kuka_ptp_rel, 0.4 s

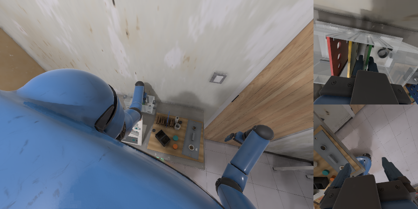R joints 4 20 92 0 -112 -4, 547 -251 216, 0 0 -100, 0 -100 0, 94. L joints 38 29 56 0 -85 -13, 490 537 97, 0 0 -100, 42 -91 0, 18. Torso joints 840. Base. Head 38 55. Camera 87 45 936, 45 35 -82, 62 -79 0

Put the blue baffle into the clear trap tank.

L: PTP_REL {A1 -0.01, A2 -0.89, A3 6.01, A4 0.00, A5 -5.13, A6 -0.01}
